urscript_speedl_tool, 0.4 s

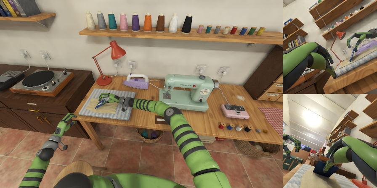R -313 693 622, -89 46 6, -44 -88 17, 32, tips 15 18 147, 23 64 144, 6 64 143. L -488 726 473, 16 50 85, -9 87 -49, 32, tips 15 -17 147, 23 -64 144, 6 -64 143. Camera 786, 0 70 72, 100 0 0

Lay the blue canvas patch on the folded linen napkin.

speedl(in_tool([0.000, -0.025, 0.000, 0.28, -0.02, 0.02]), a=5) # right
rq_move(186) # right
set_thumb([0.000, 0.000, 0.000]) # right
set_index([0.000, 0.000, 0.000]) # right
set_middle([0.000, 0.000, 0.000]) # right
speedl(in_tool([0.000, 0.000, 0.000, 0.00, 0.00, 0.00]), a=5) # left
rq_move(186) # left
set_thumb([0.000, 0.000, 0.000]) # left
set_index([0.000, 0.000, 0.000]) # left
set_middle([0.000, 0.000, 0.000]) # left
